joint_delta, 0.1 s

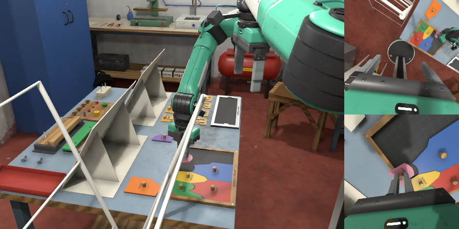R joints 59 45 -102 97 -119 61 15, 491 -247 58, 0 0 -100, -73 68 0, 13. L joints 92 29 -79 128 -82 98 -81, 397 64 472, 0 0 -100, 0 -100 0, 110. Torso joints 902. Base. Camera 666 756 735, -12 -89 -45, -99 13 0

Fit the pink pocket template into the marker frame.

R481474506487481502579487 L500499500500501500500500 B500500500
